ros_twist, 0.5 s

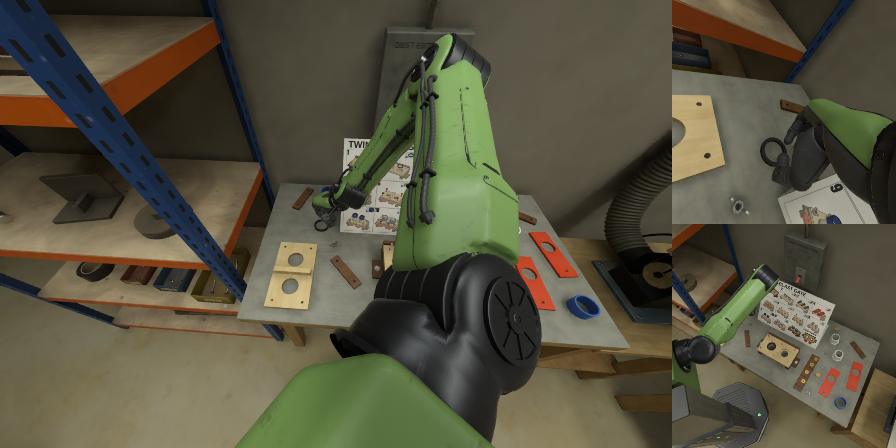R 445 -390 48, 0 0 -100, 98 -18 0, 7, tips 17 31 106, 18 63 107, 6 43 74, -10 40 66. Base. Head -49 52. Camera 100 -57 633, 41 -47 -78, -75 -66 0

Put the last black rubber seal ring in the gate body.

twist: {linear: {x: -0.005, y: 0.001, z: -0.001}, angular: {x: 0.00, y: 0.00, z: 0.00}}
gripper: {position: 0.007}
thumb: {thumb_x: -0.001, thumb_y: -0.002, thumb_z: 0.003}
index: {index_x: -0.001, index_y: 0.005, index_z: 0.004}
middle: {middle_x: 0.000, middle_y: 0.000, middle_z: 0.004}
ring: {ring_x: 0.001, ring_y: 0.000, ring_z: 0.004}
cmd_vel: {linear: {x: 0.000, y: 0.000}, angular: {z: 0.000}}
head: {pan: 0.00, tilt: 0.00}
